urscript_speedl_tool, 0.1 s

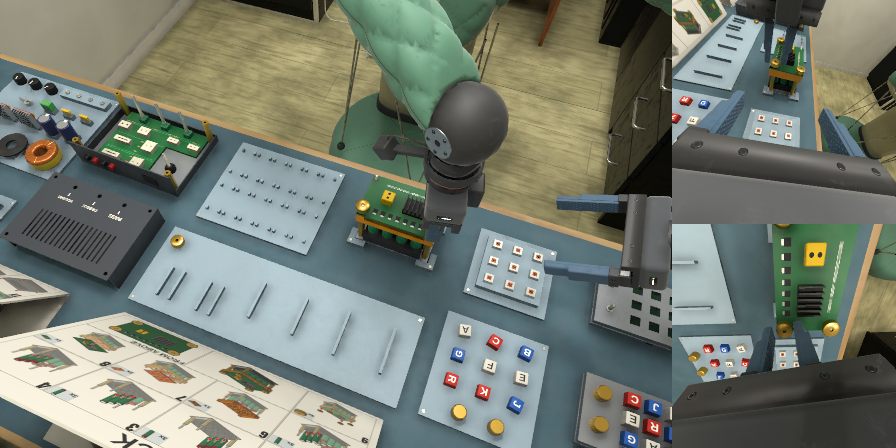R 133 595 356, 0 100 0, 18 0 98, 26. L 292 562 319, -85 41 34, 37 0 93, 96. Base. Camera 698, -1 86 52, 100 1 0

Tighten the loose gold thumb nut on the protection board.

speedl(in_tool([-0.006, 0.002, -0.012, -0.01, 0.01, -1.99]), a=5) # right
rq_move(196) # right
speedl(in_tool([0.000, 0.000, 0.000, 0.00, 0.00, 0.00]), a=5) # left
rq_move(32) # left
set_base([0.000, 0.000, 0.00])
